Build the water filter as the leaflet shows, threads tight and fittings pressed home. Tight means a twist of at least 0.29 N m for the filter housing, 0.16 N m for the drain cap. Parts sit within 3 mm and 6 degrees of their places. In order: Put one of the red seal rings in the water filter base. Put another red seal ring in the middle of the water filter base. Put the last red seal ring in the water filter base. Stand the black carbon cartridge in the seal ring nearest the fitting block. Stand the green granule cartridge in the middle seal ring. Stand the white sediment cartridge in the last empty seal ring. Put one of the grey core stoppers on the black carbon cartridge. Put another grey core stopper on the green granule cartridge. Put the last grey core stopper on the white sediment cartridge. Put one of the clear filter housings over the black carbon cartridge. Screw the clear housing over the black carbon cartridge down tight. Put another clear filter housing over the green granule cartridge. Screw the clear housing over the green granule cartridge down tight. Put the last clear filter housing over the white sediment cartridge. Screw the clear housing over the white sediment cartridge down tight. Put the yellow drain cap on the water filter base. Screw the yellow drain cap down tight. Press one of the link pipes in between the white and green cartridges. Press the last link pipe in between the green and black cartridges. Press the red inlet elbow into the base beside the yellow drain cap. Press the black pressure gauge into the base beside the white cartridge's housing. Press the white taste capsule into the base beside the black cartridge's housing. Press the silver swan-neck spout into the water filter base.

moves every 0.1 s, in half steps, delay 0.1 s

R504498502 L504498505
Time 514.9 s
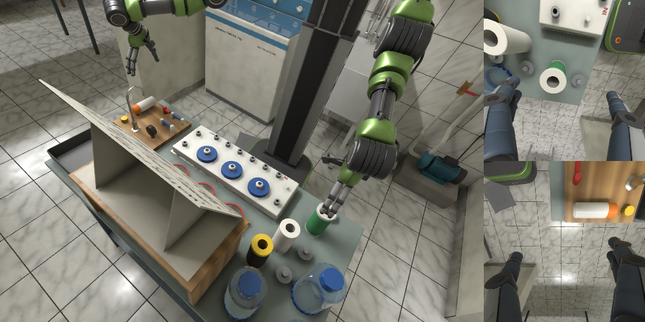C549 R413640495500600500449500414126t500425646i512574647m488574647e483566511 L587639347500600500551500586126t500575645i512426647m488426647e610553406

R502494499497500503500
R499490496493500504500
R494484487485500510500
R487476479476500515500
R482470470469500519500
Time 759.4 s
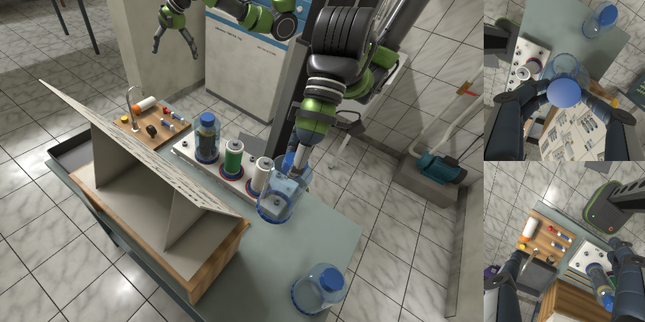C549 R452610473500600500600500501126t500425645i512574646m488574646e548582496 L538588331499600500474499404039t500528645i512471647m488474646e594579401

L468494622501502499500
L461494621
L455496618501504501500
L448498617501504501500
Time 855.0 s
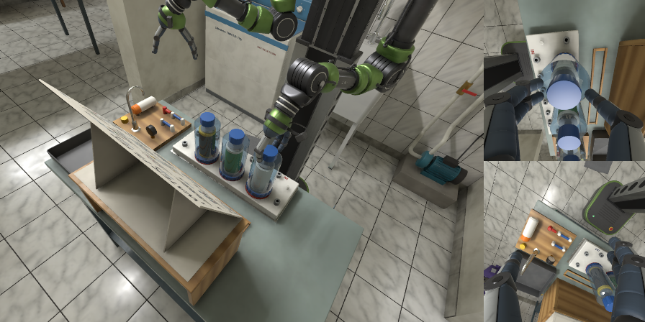C549 R452610473500600500600500501126t500425645i512574646m488574646e548582496 L537627372500600501430501428063t500541646i512460647m488461646e623584427

L501498501500416500500
L501500501500402500500
L500500500499394499500
L500498500497392500500
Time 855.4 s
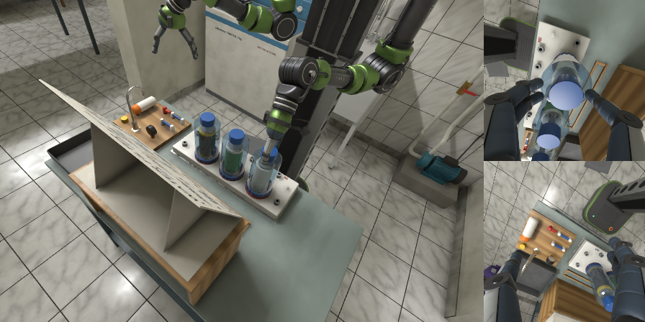C549 R452610473500600500600500501126t500425645i512574646m488574646e548582496 L537627372500600501467501406063t500541646i512460647m488461646e621584426

L500498500497392500500
L500498500497392500500
L500498500499394499500
L500498500500408500500
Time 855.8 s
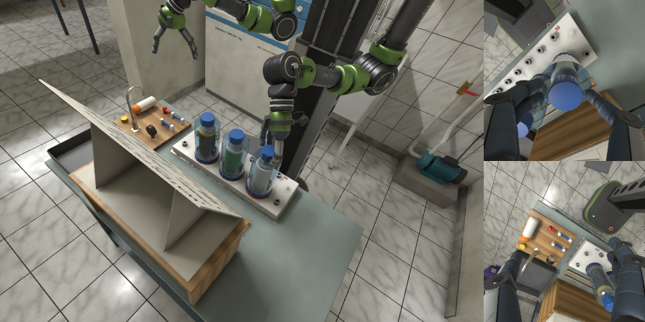C549 R452610473500600500600500501126t500425645i512574646m488574646e548582496 L537627372499600500524500403063t500541646i512460647m488461646e614584422

L501498501500426500500
L503498500500446500500
L503498500501462499500
L503498500501476499500
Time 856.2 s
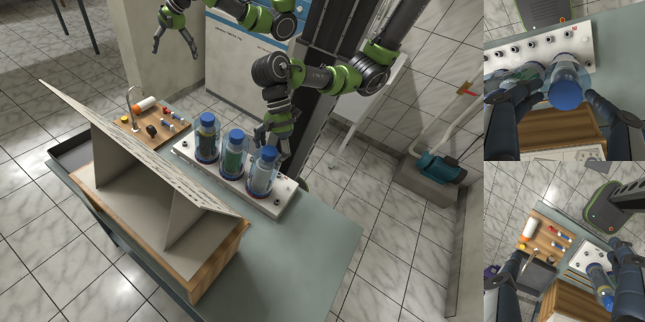C549 R452610473500600500600500501126t500425645i512574646m488574646e548582496 L537627372499600499560500420063t500541646i512460647m488461646e606583419

hold
hold
Lt500496500i500504500m500504500
Lt500495500i500505500m500505500
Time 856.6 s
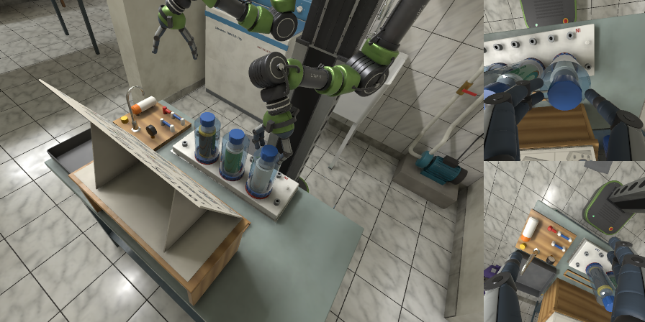C549 R452610473500600500600500501126t500425645i512574646m488574646e548582496 L537627372500600500566500425063t500541646i512460647m488461646e604583418

Lt500495500i500505500m500505500
Lt500495500i500505500m500505500
Lt500495500i500505500m500505500
Lt500494500i500505500m500505500
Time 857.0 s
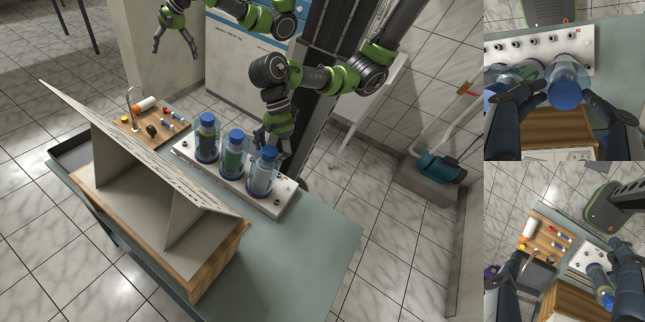C549 R452610473500600500600500501126t500425645i512574646m488574646e548582496 L537627372500600500566500425051t500534646i512466647m488467647e604583418

Lt500494500i500505500m500505500
Lt500500499i500505500m500505500
Li500505500m500505500
Li500505500m500500499
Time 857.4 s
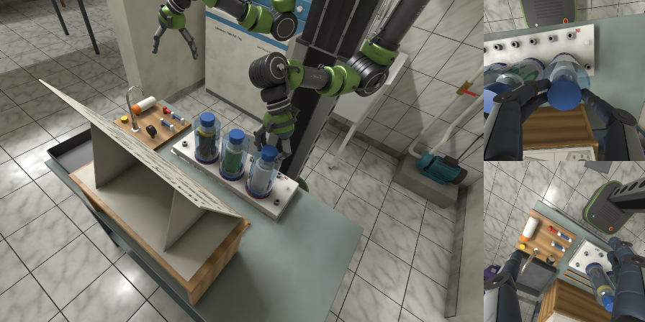C549 R452610473500600500600500501126t500425645i512574646m488574646e548582496 L537627372500600500566500425044t500532646i512472647m488471647e604583418

Lt500495499i500502499m500502499
Lt500488498i500505499m500506499
Lt500483496i500509497m500511498
Lt500483496i500511497m500511497
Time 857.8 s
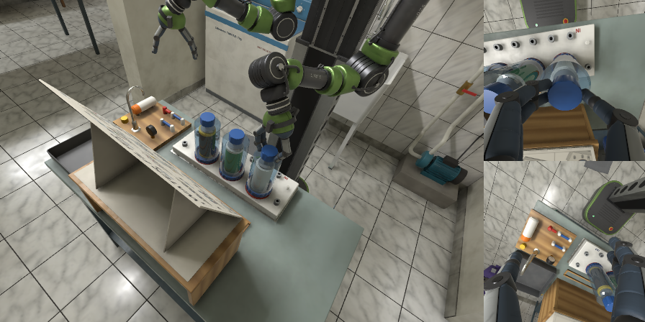C549 R452610473500600500600500501126t500425645i512574646m488574646e548582496 L537627372500600500566500425042t500531645i512473647m488472646e604583418

Lm500512497
L500498503500508500500
L500500503500516500500i500511497
L501500501500526500500
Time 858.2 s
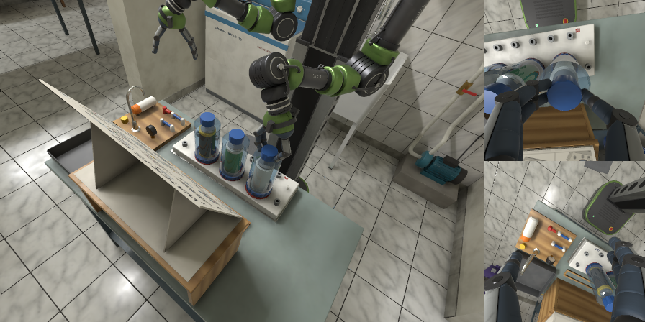C549 R452610473500600500600500501126t500425645i512574646m488574646e548582496 L537627372500600500565500424041t500531645i512473646m488473646e605583418

L501500501499534501500
L500498503499548501500
L500498503499562501500
L500498503500572500500
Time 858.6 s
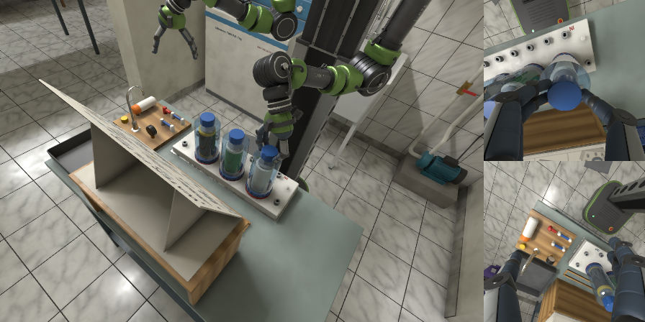C549 R452610473500600500600500501126t500425645i512574646m488574646e548582496 L537627372499600500549500413041t500531645i512473646m488473646e607584419

L500500503500576500500
L500498503499576501500
L500498503499578501500
L500498503499578501500
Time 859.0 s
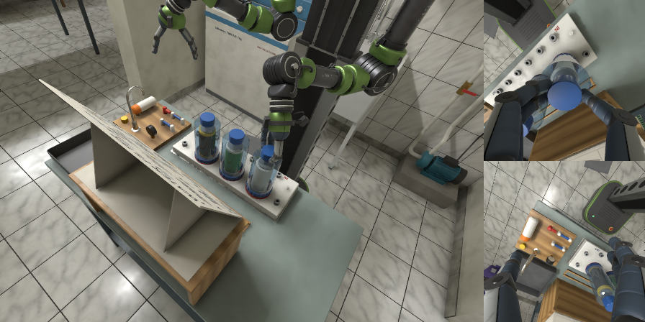C549 R452610473500600500600500501126t500425645i512574646m488574646e548582496 L537627372500600501511501401041t500531645i512473646m488473646e613584422

L500498503499578501500
L500498503499578501500
L500498503499578501500
L500498503499578501500
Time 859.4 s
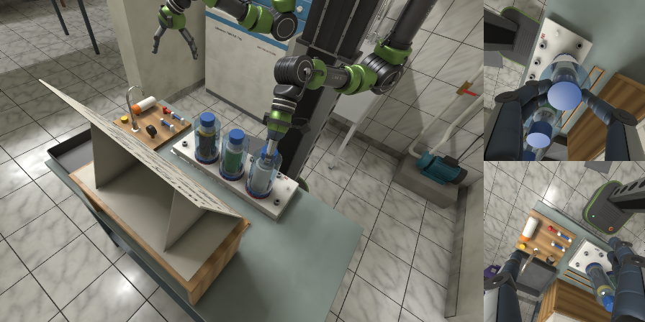C549 R452610473500600500600500501126t500425645i512574646m488574646e548582496 L537627372500600501469501405041t500531645i512473646m488473646e619584424

L500498503499576501500
L500498503499566501500
L500498503499552501500
L500498503500534503500
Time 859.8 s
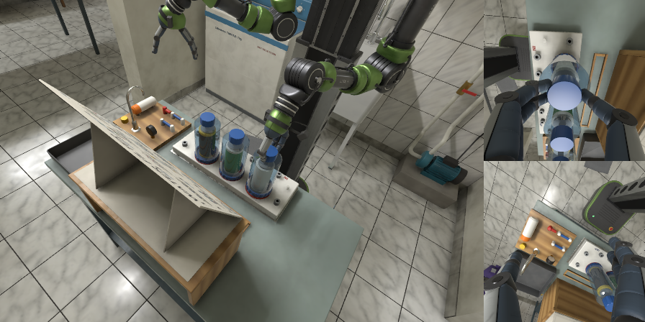C549 R452610473500600500600500501126t500425645i512574646m488574646e548582496 L537627371500600500435500424040t500531645i512473646m488473646e623584427

hold
hold
L500498503500502500500
hold
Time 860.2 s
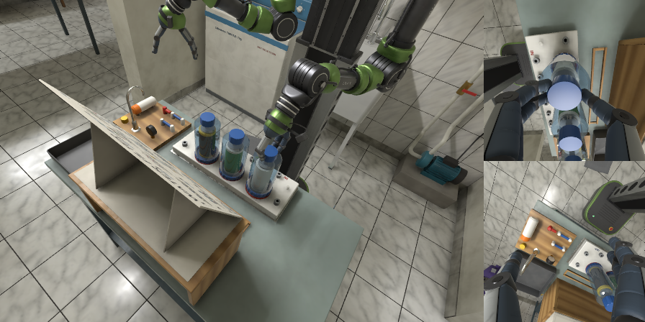C549 R452610473500600500600500501126t500425645i512574646m488574646e548582496 L537627371499600500427500431040t500531645i512473646m488473646e623583428

hold
Lt500488498i500508498m500510498
Lt500496499i500503499m500503499
Lt500501500i500499500m500499500
Lt500502500i500498500m500498500
L500498503t500503500i500497500m500497500
Lt500504500i500496500m500496500
Lt500508500i500490500m500491500
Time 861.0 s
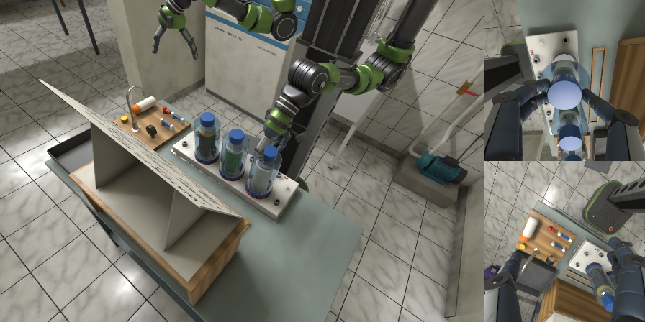C549 R452610473500600500600500501126t500425645i512574646m488574646e548582496 L537627372500600500427500431047t500534645i512470647m488470646e623583428

Lt500505500i500492500
hold
hold
L501498501500498500500
L501498501500484500500
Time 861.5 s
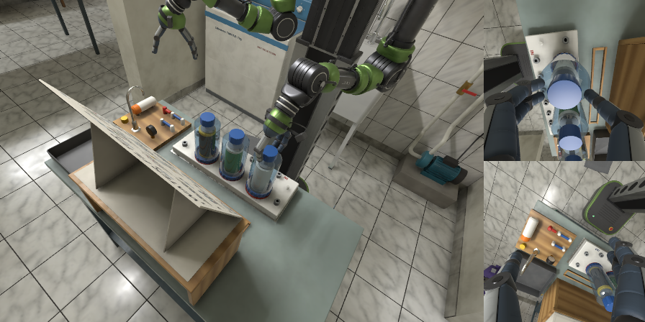C549 R452610473500600500600500501126t500425645i512574646m488574646e548582496 L537627372500600500427500431060t500539645i512462646m488462646e623584428

L501498501500466500500
L501500501500438500500
L501500501500416500500
L501500501500402500500
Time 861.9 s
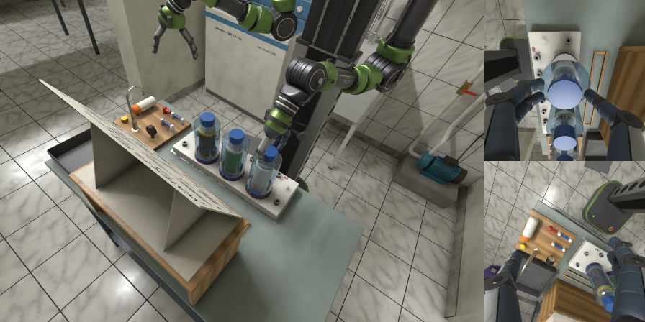C549 R452610473500600500600500501126t500425645i512574646m488574646e548582496 L537627372500600501438500421060t500539645i512462646m488462646e623584427

L503500500499396499500
L501498499497392500500
L500498500497392500500
L500498500497392500500
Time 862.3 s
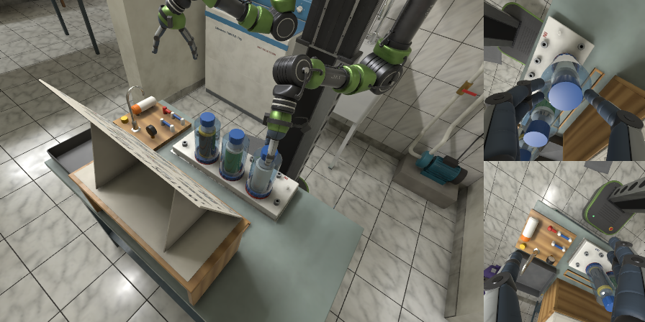C549 R452610473500600500600500501126t500425645i512574646m488574646e548582496 L537628372500600501488501401060t500539645i512462646m488462646e618584424

L500498500500394500500
L500498500500408500500
L501498501500424500500
L501498501499446499500
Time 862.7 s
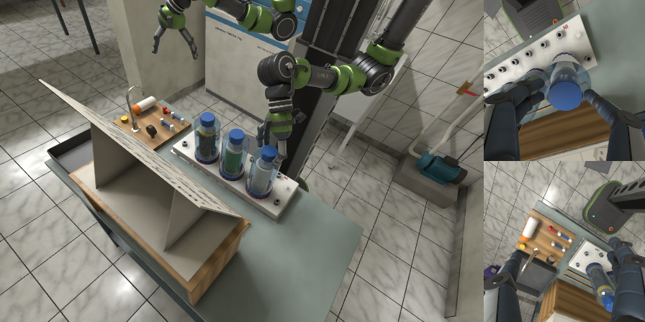C549 R452610473500600500600500501126t500425645i512574646m488574646e548582496 L537627372499600500543500410060t500539645i512462646m488462646e609584420

L501498501500462497500
L503498500501478499500
L503500500501488499500
hold
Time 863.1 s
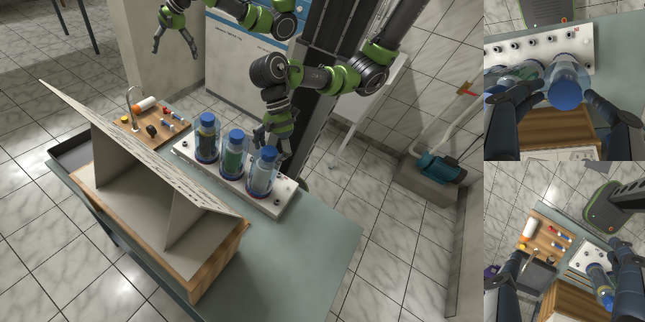C549 R452610473500600500600500501126t500425645i512574646m488574646e548582496 L537627372500600499565500424060t500539645i512462646m488462646e605583418

L501500501500498500500t500496500i500504500m500504500
Lt500495500i500505500m500505500
Lt500495500i500505500
Lt500495500i500505500m500505500
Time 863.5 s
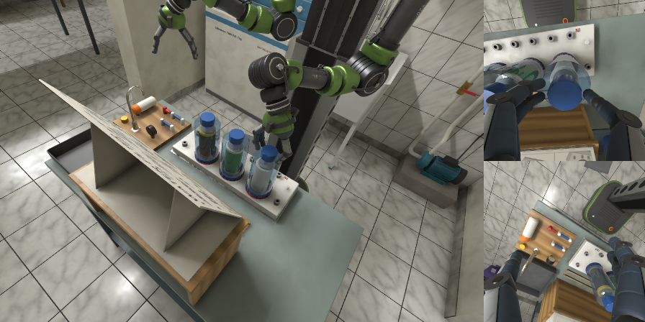C549 R452610473500600500600500501126t500425645i512574646m488574646e548582496 L537627372500600500566500425055t500537645i512465647m488464646e604583418

Lt500495500i500505500m500505500
Lt500499500i500505500m500505500
Lt500501500i500505500m500505500
Li500505500m500505500
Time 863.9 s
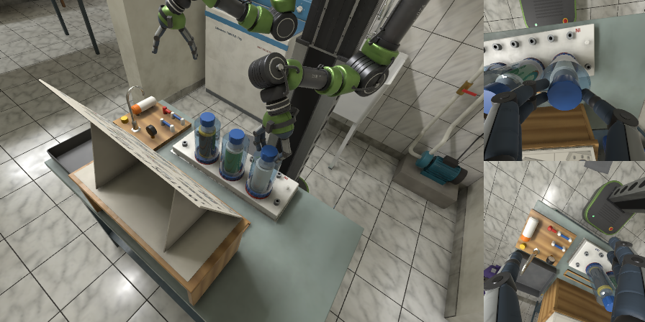C549 R452610473500600500600500501126t500425645i512574646m488574646e548582496 L537627372500600500566500425046t500533645i512470647m488470646e604583418

Li500505500m500505500
Lt500498500i500502500m500501500
Lt500491499i500505499m500505499
Lt500485496i500509497m500509497
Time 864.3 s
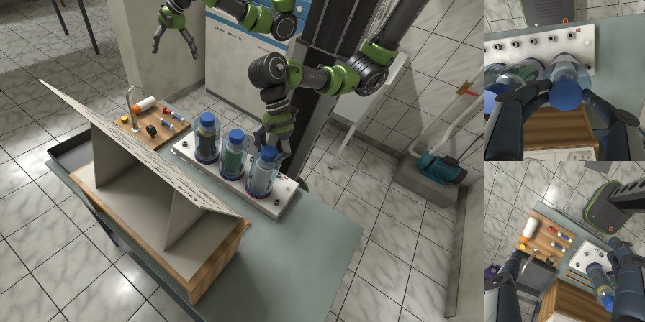C549 R452610473500600500600500501126t500425645i512574646m488574646e548582496 L537627372500600500566500425044t500534645i512473647m488473647e604583418

L503498500500502500500t500484496i500511497m500511497
L501500501500508500500t500484496i500513497m500512497
L501500501500516500500
L501500501500526500500
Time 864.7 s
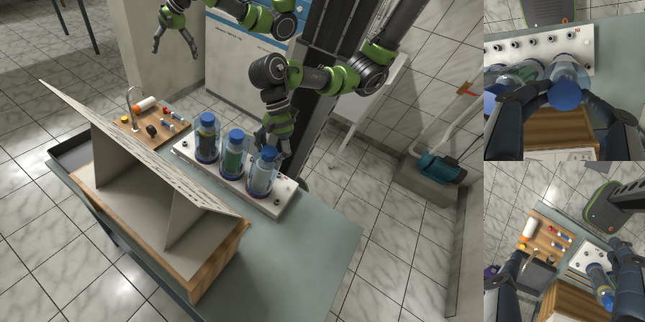C549 R452610473500600500600500501126t500425645i512574646m488574646e548582496 L537628372500600500565500424041t500531645i512474647m488473646e605583418

L501498501500534500500
L501498501499548501500
L501500501499560501500
L501500501499570501500
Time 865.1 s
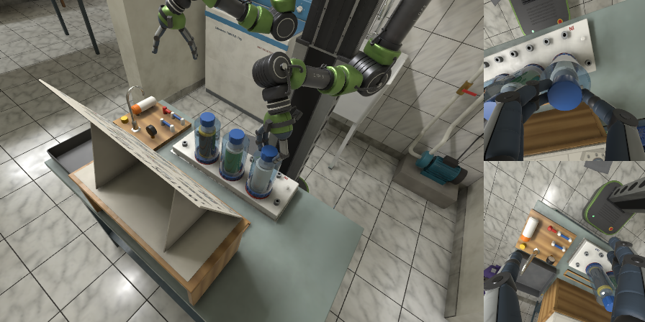C549 R452610473500600500600500501126t500425645i512574646m488574646e548582496 L537628372500600500549500413041t500531645i512474647m488473646e607584419

L501500501500574500500
L501498501500576500500
L501498501499578501500
L501498501499578501500
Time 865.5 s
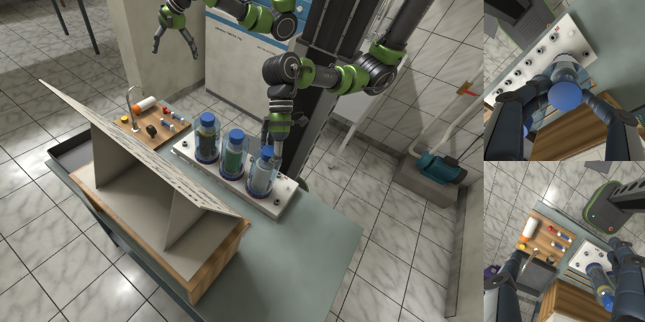C549 R452610473500600500600500501126t500425645i512574646m488574646e548582496 L537628372500600501511501401041t500531645i512474647m488473646e613584422

L501498501499578501500
L501498501499576501500
L501498501499576501500
L500498503499576501500
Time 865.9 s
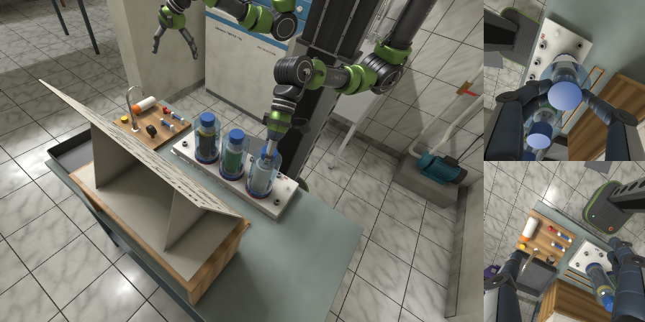C549 R452610473500600500600500501126t500425645i512574646m488574646e548582496 L537628372500600501469501405041t500531645i512474647m488473646e619584424

L500498503499576501500
L501498501499566501500
L501498501499552501500
L500498503499534501500
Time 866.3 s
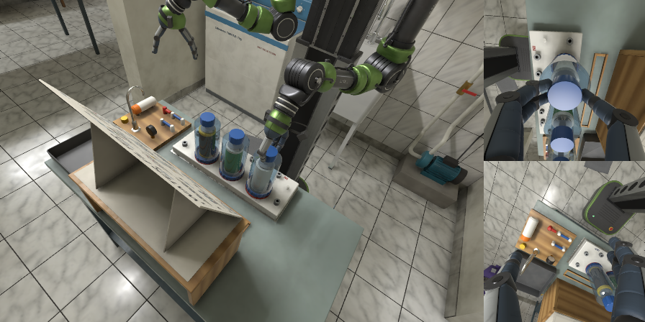C549 R452610473500600500600500501126t500425645i512574646m488574646e548582496 L537628372500600500435500424041t500531645i512474647m488473646e623584427

hold
hold
L499498501501502501500
hold
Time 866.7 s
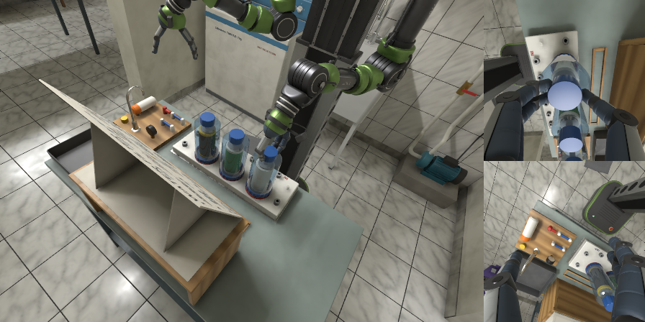C549 R452610473500600500600500501126t500425645i512574646m488574646e548582496 L537628372500600500427500431041t500531645i512474647m488473646e624583428

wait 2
Lt500489498i500510497m500509498
Lt500496499i500503499m500503499
Lt500501500i500499500m500499500
Lt500502500i500498500m500498500
Lt500503500i500497500m500497500
L501498501t500504500i500496500m500496500
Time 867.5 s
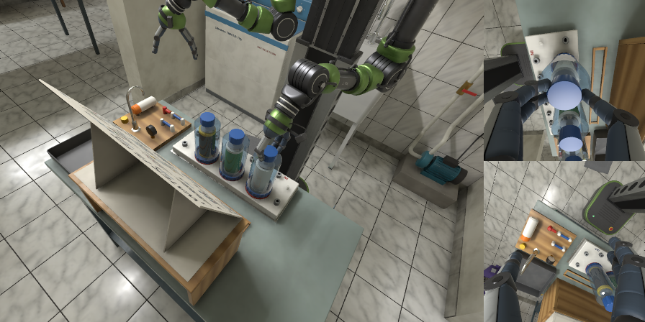C549 R452610473500600500600500501126t500425645i512574646m488574646e548582496 L537628372500600501427500432044t500533645i512472647m488471647e623584428

Lt500508500i500489500m500491500
Lt500505501i500491500
Li500494500
hold
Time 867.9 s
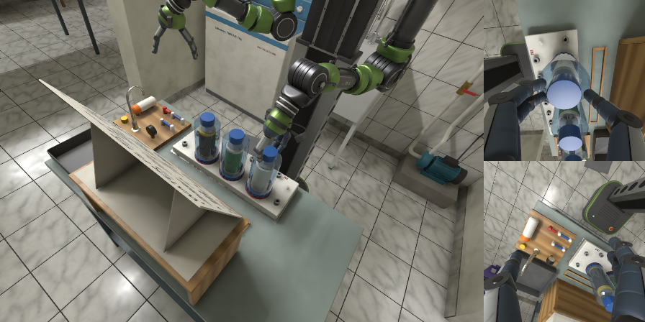C549 R452610473500600500600500501126t500425645i512574646m488574646e548582496 L537628372499600501427500431059t500539645i512463647m488464647e623584428

L501498501500496500500
L501500501500484500500
L501500501500466500500
L501500501500440500500
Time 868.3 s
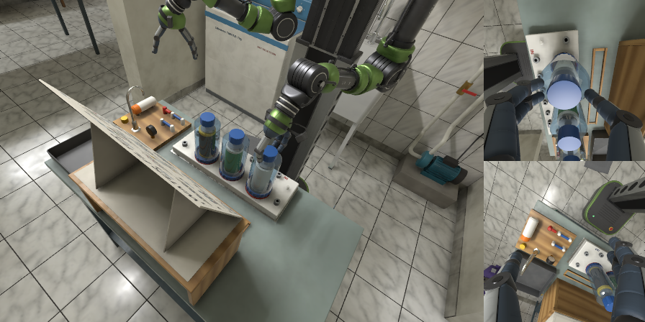C549 R452610473500600500600500501126t500425645i512574646m488574646e548582496 L537628372500600501430500428061t500540646i512461647m488462647e623584427

L501498501500416500500
L501498501500402500500
L501498501499394499500
L500498500499392499500
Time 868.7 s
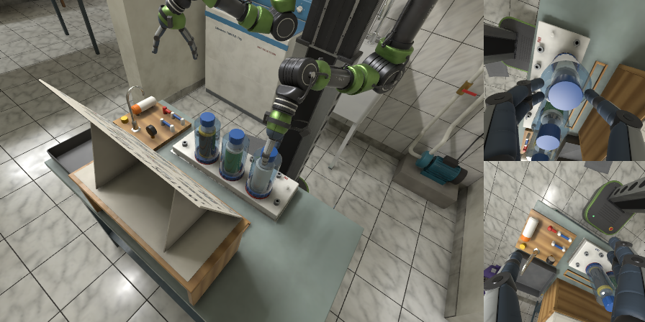C549 R452610473500600500600500501126t500425645i512574646m488574646e548582496 L537628372500600501466501406061t500540646i512461647m488462647e621584426

L500498500499392499500
L500498500497392500500
L500498500499394499500
L501498501499408499500
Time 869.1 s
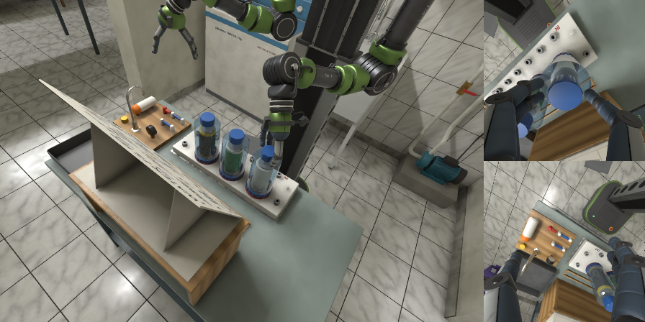C549 R452610473500600500600500501126t500425645i512574646m488574646e548582496 L537628372499600500524501403061t500540646i512461647m488462647e613584422

L501498501499426499500
L501498501500446500500
L501498501500460500500
hold
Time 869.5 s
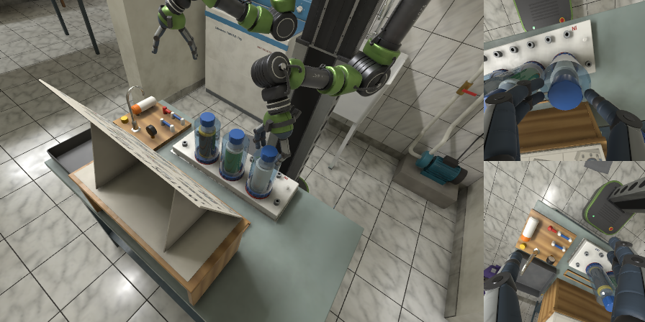C549 R452610473500600500600500501126t500425645i512574646m488574646e548582496 L537628372499600499560500420061t500540646i512461647m488462647e606583419

hold
hold
Lt500496500i500504500m500504500
Lt500495500i500505500m500505500
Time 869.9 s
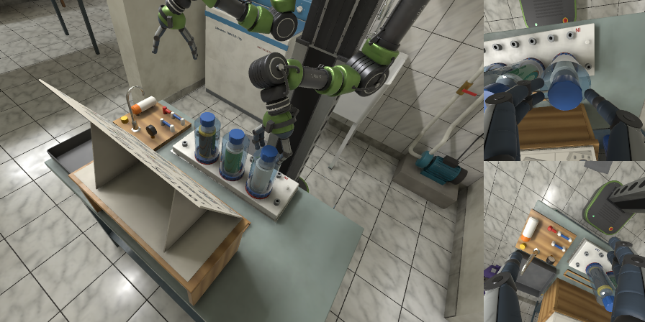C549 R452610473500600500600500501126t500425645i512574646m488574646e548582496 L537628372500600499566500425061t500540646i512461647m488462647e605583418

Lt500495500i500505500m500505500
Lt500495500i500505500m500505500
Lt500494500i500505500m500505500
Lt500494500i500506500m500505500
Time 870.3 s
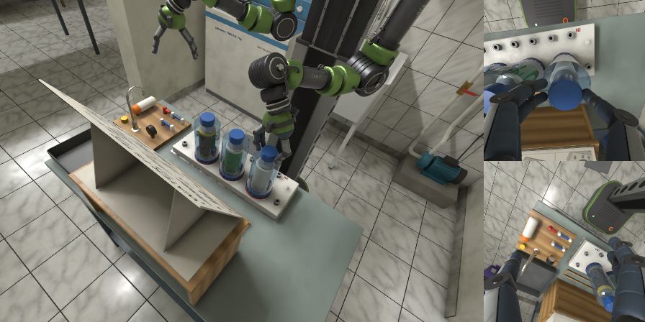C549 R452610473500600500600500501126t500425645i512574646m488574646e548582496 L537628372500600500566500425049t500534646i512467647m488468647e605583418

Lt500500499i500506500m500505500
Li500506499m500505500
Li500506500m500505500
Lt500492499i500504499m500503499
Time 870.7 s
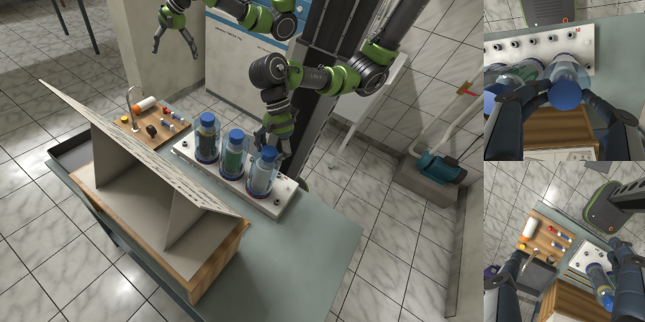C549 R452610473500600500600500501126t500425645i512574646m488574646e548582496 L537628372500600500566500425044t500534645i512473647m488472647e605583418

Lt500486497i500507498m500506498
Lt500481495i500510497m500509497
hold
L501500501500506500500t500483496i500511497m500511497
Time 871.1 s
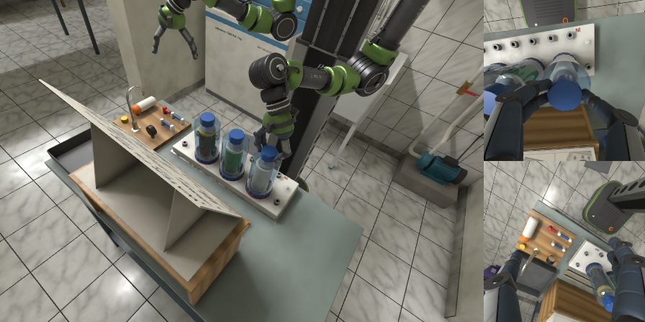C549 R452610473500600500600500501126t500425645i512574646m488574646e548582496 L537628372500600500566500425041t500531645i512473647m488473646e605583418

L501500501500516500500
L501500501500526500500
L501500501500534500500
L501500501500548500500
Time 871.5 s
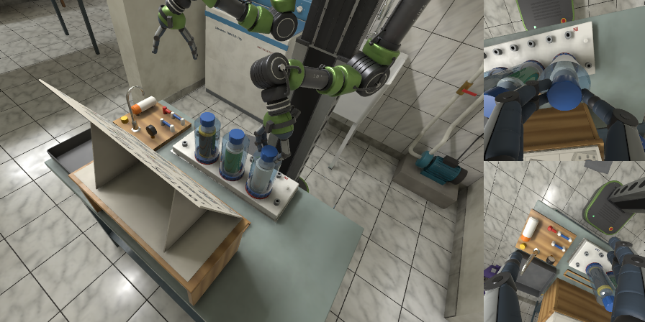C549 R452610473500600500600500501126t500425645i512574646m488574646e548582496 L537628372500600500559500420041t500531645i512473647m488473646e606583419

L501500501500560500500
L501500501500570500500
L500500503499576501500
L500500503499576501500
